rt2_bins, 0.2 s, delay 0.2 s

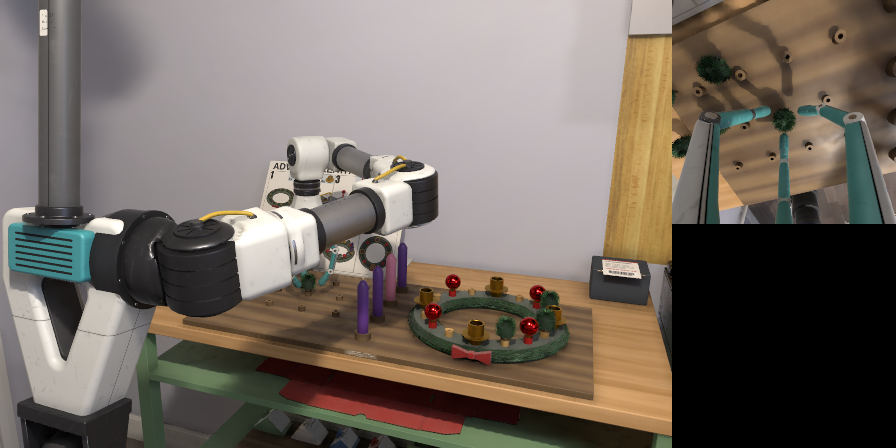R 615 -92 901, 0 1 -100, -75 -66 0, 48, tips 0 -30 199, 26 16 199, -26 15 199. Base. Camera -540 -656 1371, 89 38 -25, 39 -92 -1

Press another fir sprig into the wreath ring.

0 128 128 128 128 128 128 206 128 130 129 130 129 129 127 129 129 128 128 128
